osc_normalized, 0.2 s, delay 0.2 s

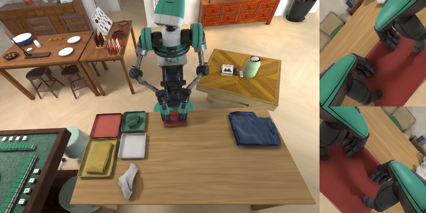R 547 -68 18, 0 0 -100, 97 26 0, 44, tips 15 17 124, 21 76 125, 4 77 125, -12 77 122, -27 79 109. L 544 48 19, 0 0 -100, -96 29 0, 44, tips 15 -17 124, 21 -77 125, 4 -76 125, -12 -77 121, -28 -78 109. Base. Camera 1276 -26 1108, -61 -8 -79, -1 100 -9

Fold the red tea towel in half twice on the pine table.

[-0.044, 0.004, -0.002, 0.000, -0.002, -0.007, 0.08, 0.000, 0.000, 0.000, 0.000, 0.000, 0.000, 0.000, 0.000, 0.000, 0.000, 0.000, 0.000, 0.000, 0.000, 0.000, -0.038, -0.003, 0.001, 0.000, -0.002, -0.014, 0.09, 0.000, 0.000, 0.000, 0.000, 0.000, 0.000, 0.000, 0.000, 0.000, 0.000, 0.000, 0.000, 0.000, 0.000, 0.000, 0.000, 0.000, 0.000]
